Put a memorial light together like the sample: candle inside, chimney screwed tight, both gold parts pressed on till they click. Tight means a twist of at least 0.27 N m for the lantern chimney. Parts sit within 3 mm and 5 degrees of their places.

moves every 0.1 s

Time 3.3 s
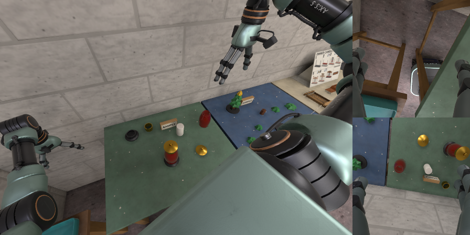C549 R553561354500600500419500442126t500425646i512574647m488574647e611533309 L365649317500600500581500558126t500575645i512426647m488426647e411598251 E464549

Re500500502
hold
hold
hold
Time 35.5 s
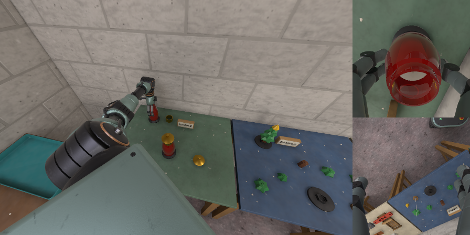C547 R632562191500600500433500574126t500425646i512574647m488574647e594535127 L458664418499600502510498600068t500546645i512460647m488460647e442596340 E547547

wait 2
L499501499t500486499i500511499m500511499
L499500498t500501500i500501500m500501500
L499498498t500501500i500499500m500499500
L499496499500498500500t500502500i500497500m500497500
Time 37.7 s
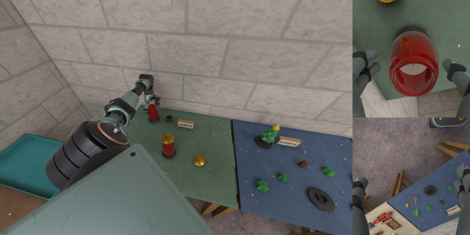C547 R632562190500600500433500574126t500425646i512574647m488574647e595535127 L458661419502600498457499410093t500556645i512445647m488446647e443594342 E547547

L499497499500445500500
L499497498500444500500
L500497498500444499500
L500497499500445499500
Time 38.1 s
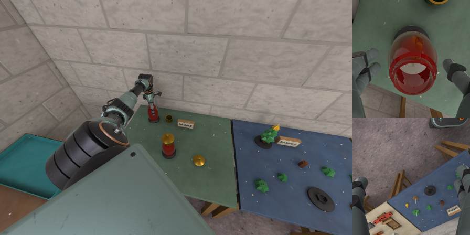C547 R632562190500600500433500574126t500425646i512574647m488574647e595535127 L459660419503600500535499406093t500556645i512445647m488446647e441594341 E547547

L500498499499445499500
L500498498499446500500
L499498499500450500500
L499498499500459500500
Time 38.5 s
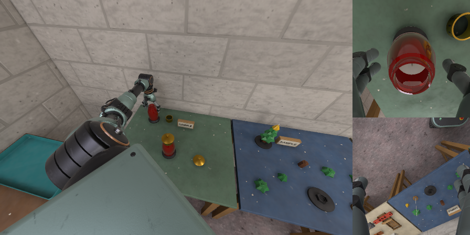C547 R632562190500600500433500574126t500425646i512574647m488574647e595535127 L459659419502600502590499456093t500556645i512445647m488446647e440594340 E547547

L499498499500475500500
hold
hold
hold
Lt500488500i500508500m500508500
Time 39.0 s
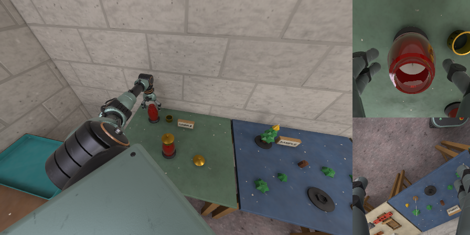C547 R632562190500600500433500574126t500425646i512574647m488574647e595535127 L459659419502600502597499477093t500556645i512445647m488446647e439594340 E547547

Lt500485500i500512500m500512500
Li500512500m500512500
Lt500495500i500512500m500512500
Lt500509500i500501500m500501500
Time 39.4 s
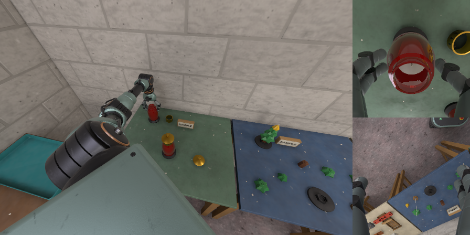C547 R632562190500600500433500574126t500425646i512574647m488574647e595535127 L459659419502600502597499477068t500543645i512458647m488458647e439594340 E547547

Lt500501501i500503500m500504500
Lt500489500i500510499m500511499
Lt500475497i500518497m500519497
Lm500518497
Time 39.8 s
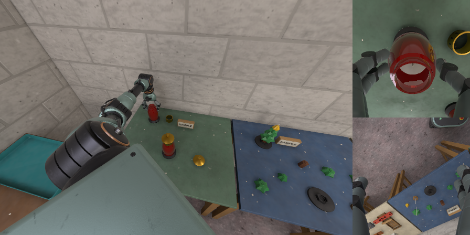C547 R632562190500600500433500574126t500425646i512574647m488574647e595535127 L459659419502600502597499477066t500544646i512461647m488460647e440594340 E547547

Lt500473494i500523496m500525495
L500501499500503500500t500473494
L500503499500510500500
L500505499500523500500
L501506499500538500500
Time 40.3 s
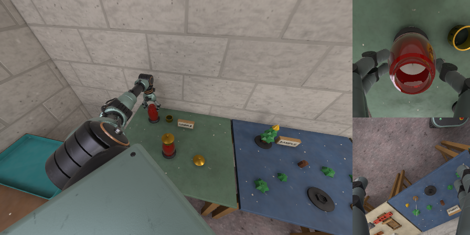C547 R632562191500600500433500574126t500425646i512574647m488574647e595535128 L459659420502600502592499462064t500543646i512462646m488461646e440594341 E547547

L501506499500549500500
L501507499500553500500
L501508499500554500500
L502508498500553500500
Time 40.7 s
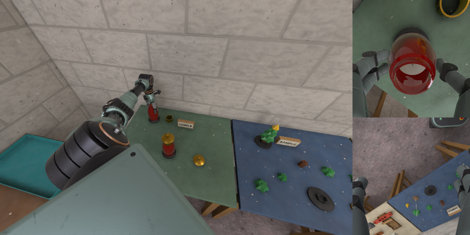C547 R632563191500600501433500574126t500425646i512574647m488574647e595535128 L459660420503600501545500411064t500543645i512463646m488461646e442594342 E547547

L501508498499554500500
L501509498499555500500
L501510498500554500500
L501510497500553500500
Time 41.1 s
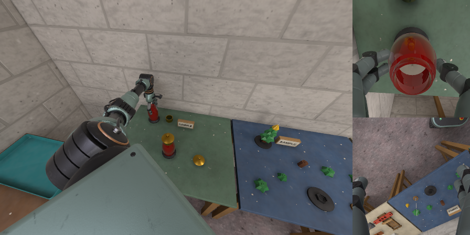C547 R632563191500600501433499574126t500425646i512574647m488574647e595535128 L459660419502600499470500404064t500543645i512463646m488461646e443594343 E547547

L501510497500553500500
L501511498500554500500
L500511497500555500500
L500512497499554500500
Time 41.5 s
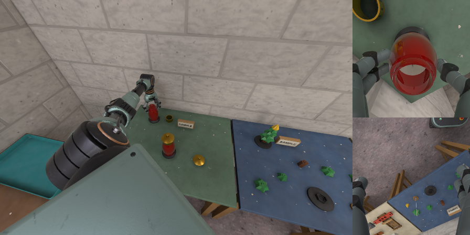C547 R632563191500600501433499574126t500425646i512574647m488574647e595535128 L459660419501600499413500450064t500544645i512463646m488462646e444594343 E547547

L500512497499554500500
L500513498499554500500
L499513498500555500500
L499514498500554500500
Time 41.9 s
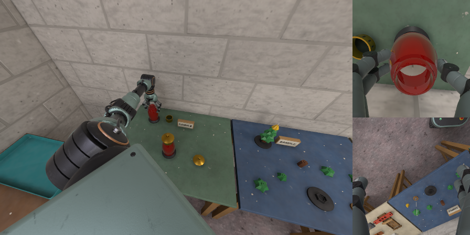C547 R632563191500600501433499574126t500425646i512574647m488574647e594535129 L459660419499600499403499524064t500544645i512464646m488463646e444595343 E547547

L499514498499547500500
L499514498499535500500
L499515499499525500500
L498515499499522500500
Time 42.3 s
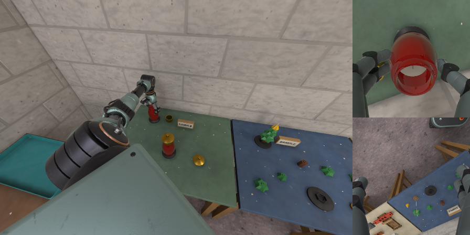C547 R632563191500600501433499574126t500425646i512574647m488574647e594535129 L458660419498600501428498570064t500544645i512464646m488463646e442595342 E547547

L498515499499522500500
L497516499499522500500
L497516499499522500500
L498516499499522501500
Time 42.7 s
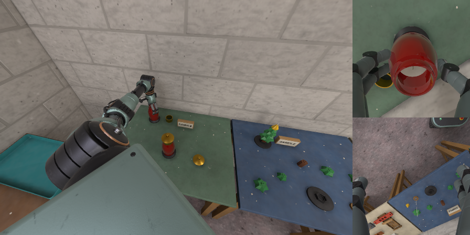C547 R632563191500600501433499574126t500425646i512574647m488574647e594534129 L458660419499600502448498586064t500545645i512464646m488463646e442595342 E547547

L498516499499518501500
hold
hold
hold
L498510499t500485499i500511499m500511499
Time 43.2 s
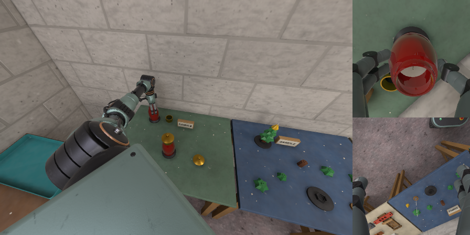C547 R632563191500600501433499574126t500425646i512574647m488574647e594534129 L458661420499600502465498594064t500545645i512464646m488463646e442595342 E547547

L498505498t500501500i500501500m500501500
L498502498t500501500i500498500m500499500
L498498499t500502500i500497500m500497500
L498491499499498501500t500502500i500496500m500496500
